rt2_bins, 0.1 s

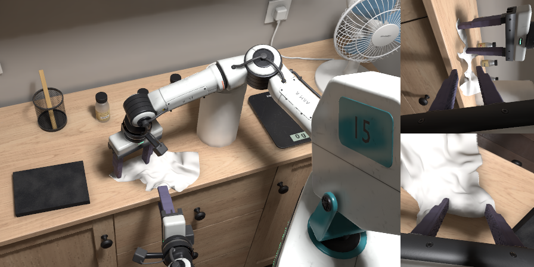R 578 -203 855, 13 -8 -99, 51 86 0, 76. L 447 -124 892, 54 -78 -30, 17 -25 95, 39. Camera 176 516 1962, 19 -62 -76, -92 -39 9

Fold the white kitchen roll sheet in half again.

0 128 128 128 128 128 128 103 129 126 127 121 123 128 177
